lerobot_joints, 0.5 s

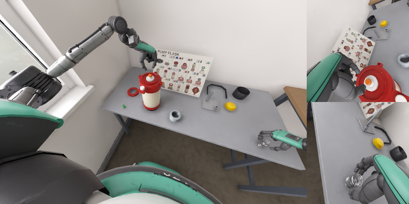R joints 55 63 -87 46 148 -48 -97, 464 -504 737, 1 -1 -100, 69 72 0, 42, tips 15 19 124, 24 75 125, 6 76 125, -10 40 66, -21 39 60. L joints 63 54 -48 97 81 -71 -11, 544 205 1035, -1 -1 -100, -71 71 -1, 17, tips 15 -25 124, 16 -69 125, 6 -44 74, -10 -40 66, -22 -39 60. Torso joints 295. Base. Head 19 48. Camera 106 25 1344, 58 22 -79, 32 -95 -2
{"right_j1.pos": 55.2, "right_j2.pos": 62.7, "right_j3.pos": -87.2, "right_j4.pos": 46.3, "right_j5.pos": 147.9, "right_j6.pos": -48.5, "right_j7.pos": -97.1, "right_grip.pos": 43, "right_thumb_x.pos": 15.2, "right_thumb_y.pos": 18.8, "right_thumb_z.pos": 124.1, "right_index_x.pos": 23.9, "right_index_y.pos": 75.1, "right_index_z.pos": 125.3, "right_middle_x.pos": 6.1, "right_middle_y.pos": 75.7, "right_middle_z.pos": 125.1, "right_ring_x.pos": -10.3, "right_ring_y.pos": 39.9, "right_ring_z.pos": 66.2, "right_little_x.pos": -21.4, "right_little_y.pos": 39.3, "right_little_z.pos": 59.6, "left_j1.pos": 63.3, "left_j2.pos": 53.9, "left_j3.pos": -47.5, "left_j4.pos": 96.9, "left_j5.pos": 81.4, "left_j6.pos": -71.3, "left_j7.pos": -10.9, "left_grip.pos": 18, "left_thumb_x.pos": 14.7, "left_thumb_y.pos": -24.6, "left_thumb_z.pos": 124.1, "left_index_x.pos": 15.5, "left_index_y.pos": -69.1, "left_index_z.pos": 125.3, "left_middle_x.pos": 6.4, "left_middle_y.pos": -44.0, "left_middle_z.pos": 73.6, "left_ring_x.pos": -10.1, "left_ring_y.pos": -40.0, "left_ring_z.pos": 65.9, "left_little_x.pos": -21.7, "left_little_y.pos": -38.7, "left_little_z.pos": 59.6, "t1.pos": 295.4, "forward.pos": 0.0, "left.pos": 0.0, "turn_left.pos": 0.0, "pan.pos": 18.9, "tilt.pos": 48.1}

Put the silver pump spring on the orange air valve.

{"right_j1.pos": 55.2, "right_j2.pos": 62.8, "right_j3.pos": -87.3, "right_j4.pos": 46.4, "right_j5.pos": 147.9, "right_j6.pos": -48.4, "right_j7.pos": -97.0, "right_grip.pos": 26, "right_thumb_x.pos": 15.3, "right_thumb_y.pos": 25.9, "right_thumb_z.pos": 124.1, "right_index_x.pos": 23.9, "right_index_y.pos": 64.3, "right_index_z.pos": 125.3, "right_middle_x.pos": 6.1, "right_middle_y.pos": 64.8, "right_middle_z.pos": 125.2, "right_ring_x.pos": -10.5, "right_ring_y.pos": 40.0, "right_ring_z.pos": 65.8, "right_little_x.pos": -21.1, "right_little_y.pos": 39.4, "right_little_z.pos": 59.7, "left_j1.pos": 63.3, "left_j2.pos": 53.8, "left_j3.pos": -47.5, "left_j4.pos": 96.9, "left_j5.pos": 81.4, "left_j6.pos": -71.3, "left_j7.pos": -10.9, "left_grip.pos": 18, "left_thumb_x.pos": 14.5, "left_thumb_y.pos": -24.4, "left_thumb_z.pos": 124.1, "left_index_x.pos": 15.4, "left_index_y.pos": -68.9, "left_index_z.pos": 125.3, "left_middle_x.pos": 6.3, "left_middle_y.pos": -44.1, "left_middle_z.pos": 73.0, "left_ring_x.pos": -10.2, "left_ring_y.pos": -40.0, "left_ring_z.pos": 65.7, "left_little_x.pos": -21.4, "left_little_y.pos": -38.7, "left_little_z.pos": 59.6, "t1.pos": 295.4, "forward.pos": 0.0, "left.pos": 0.0, "turn_left.pos": 0.0, "pan.pos": 18.9, "tilt.pos": 48.1}
